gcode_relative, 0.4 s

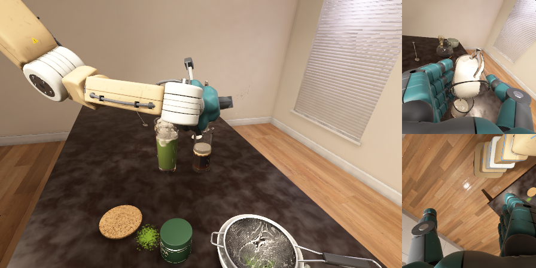R 290 -337 568, 0 0 -100, 0 100 0, 156, tips 0 -96 181, 43 93 184, 14 93 184, -14 93 184, -43 93 184. L 429 645 226, -22 92 -32, 91 32 27, 77, tips 0 54 180, 43 -48 184, 14 -48 184, -14 -48 184, -43 -48 184. Camera 678 74 437, -36 82 -44, 90 43 7

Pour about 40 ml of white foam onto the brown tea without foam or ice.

T2 G91 G1 X-0.2 Y0.6 Z0.4 A0.0 B0.0 C0.0 S62.2
